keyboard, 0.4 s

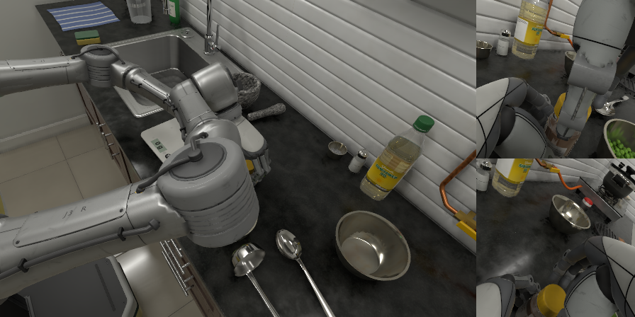R 76 562 480, 0 100 0, 80 0 -60, 51, tips 13 17 134, 25 84 135, 7 84 135, -12 85 131. L 76 626 477, 4 59 -81, -100 0 -5, 36, tips 14 -23 134, 25 -74 135, 7 -77 135, -12 -73 131. Camera 666, 7 75 66, 100 -9 0

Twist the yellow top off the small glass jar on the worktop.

R> q1 x22 thumb 2 17 -3 index -1 -10 -2 middle -1 -7 -1 ring 0 -7 0 L> x15 thumb -1 6 1 index 1 -2 1 middle 0 -1 1
